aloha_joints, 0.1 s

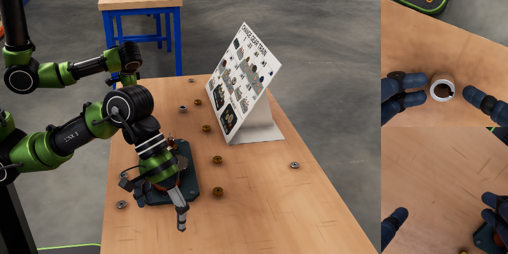R joints 17 0 123 -20 -88 -153, 456 -375 133, 0 0 -100, -65 76 0, 92, tips 0 -55 146, 12 54 147, -12 54 147. L joints 6 -13 114 -41 -105 -90, 358 319 9, 0 0 -100, -28 96 0, 38, tips 0 29 129, 12 -27 131, -12 -27 131. Torso joints 715. Base. Camera 469 -949 698, 7 84 -53, 99 -10 -2
[0.104, -0.220, 1.987, -0.714, -1.835, -1.563, 0.30, 0.000, 0.029, 0.129, 0.012, -0.027, 0.131, -0.012, -0.027, 0.131, 0.296, -0.006, 2.154, -0.349, -1.530, -2.678, 0.73, 0.000, -0.055, 0.146, 0.012, 0.054, 0.147, -0.012, 0.054, 0.147, 0.715, 0.000, 0.000, 0.000]

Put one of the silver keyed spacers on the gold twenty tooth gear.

[0.104, -0.220, 1.976, -0.712, -1.826, -1.556, 0.31, 0.000, 0.029, 0.130, 0.012, -0.027, 0.131, -0.012, -0.027, 0.131, 0.340, 0.006, 2.133, -0.366, -1.530, -2.659, 0.73, 0.000, -0.055, 0.146, 0.012, 0.055, 0.147, -0.012, 0.054, 0.147, 0.715, 0.000, 0.000, 0.000]
